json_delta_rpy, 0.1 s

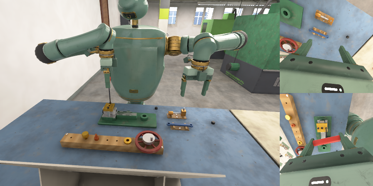R 350 -101 211, -1 -2 -100, -98 -21 1, 79. L 386 299 188, 0 0 -100, -17 99 0, 90. Base. Camera 953 88 473, -88 -5 -46, -7 100 2

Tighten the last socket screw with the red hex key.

{"right": {"position": {"x": -0.1, "y": -0.9, "z": 1.5}, "rotation": {"roll": 0.0, "pitch": 0.0, "yaw": -5.2}, "grip": 0.64}}
